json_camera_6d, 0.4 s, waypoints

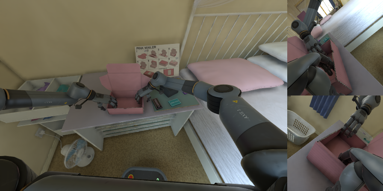R -1 44 730, 0 67 74, -99 12 -11, 47, tips 17 15 123, 26 78 125, 6 79 125, -15 78 121. L -234 87 657, 10 65 75, -98 19 -3, 58, tips 17 -9 124, 27 -84 125, 6 -84 125, -16 -83 121. Base. Head 3 48. Camera 1363, 0 -67 -74
{"right": {"position": [-0.001, 0.044, 0.730], "rotation": [0.161, 0.732, -0.662, -0.987, 0.122, -0.105], "gripper": 0.047, "thumb": [0.017, 0.015, 0.123], "index": [0.026, 0.078, 0.125], "middle": [0.006, 0.079, 0.125], "ring": [-0.015, 0.078, 0.121]}, "left": {"position": [-0.234, 0.087, 0.657], "rotation": [0.165, 0.734, -0.659, -0.981, 0.192, -0.033], "gripper": 0.058, "thumb": [0.017, -0.009, 0.124], "index": [0.027, -0.084, 0.125], "middle": [0.006, -0.084, 0.125], "ring": [-0.016, -0.083, 0.121]}, "base": [0.000, 0.000, 0.000], "head": [0.052, 0.839]}

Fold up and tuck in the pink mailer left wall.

{"right": {"position": [-0.001, 0.044, 0.730], "rotation": [0.160, 0.732, -0.662, -0.987, 0.121, -0.106], "gripper": 0.048, "thumb": [0.017, 0.015, 0.123], "index": [0.027, 0.079, 0.125], "middle": [0.006, 0.079, 0.125], "ring": [-0.015, 0.078, 0.121]}, "left": {"position": [-0.230, 0.106, 0.641], "rotation": [0.164, 0.733, -0.660, -0.981, 0.191, -0.031], "gripper": 0.058, "thumb": [0.017, -0.010, 0.124], "index": [0.027, -0.084, 0.125], "middle": [0.006, -0.084, 0.125], "ring": [-0.016, -0.084, 0.121]}, "base": [0.000, 0.000, 0.000], "head": [0.055, 0.838]}
